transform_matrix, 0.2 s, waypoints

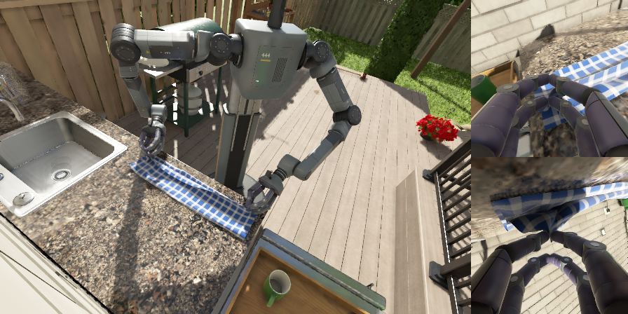R 167 -560 76, 95 -24 -20, 29 91 29, 0, tips 22 -8 177, 22 11 177, -22 7 177, -22 -6 177. L 550 -147 68, 49 -79 -37, -87 -42 -27, 0, tips 22 6 177, 22 -7 178, -22 -11 176, -22 8 177. Camera 1010 -460 864, -66 28 -69, 26 96 14
right matrix: -0.114 0.287 0.951 0.167 0.333 0.913 -0.235 -0.560 -0.936 0.290 -0.200 0.076; gripper: 0.000; thumb: 0.022 -0.008 0.177; index: 0.022 0.011 0.177; middle: -0.022 0.007 0.177; ring: -0.022 -0.006 0.177
left matrix: -0.055 -0.868 0.493 0.550 -0.450 -0.419 -0.788 -0.147 0.891 -0.265 -0.368 0.068; gripper: 0.000; thumb: 0.022 0.006 0.177; index: 0.022 -0.007 0.178; middle: -0.022 -0.011 0.176; ring: -0.022 0.008 0.177

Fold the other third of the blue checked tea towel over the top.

right matrix: -0.123 0.289 0.949 0.167 0.329 0.914 -0.236 -0.559 -0.936 0.284 -0.207 0.075; gripper: 0.001; thumb: 0.022 0.001 0.173; index: 0.022 -0.002 0.172; middle: -0.022 -0.005 0.172; ring: -0.022 0.006 0.171
left matrix: -0.055 -0.868 0.493 0.550 -0.449 -0.420 -0.789 -0.147 0.892 -0.265 -0.367 0.067; thumb: 0.022 -0.013 0.167; index: 0.022 0.019 0.163; middle: -0.022 0.013 0.165; ring: -0.022 -0.018 0.164
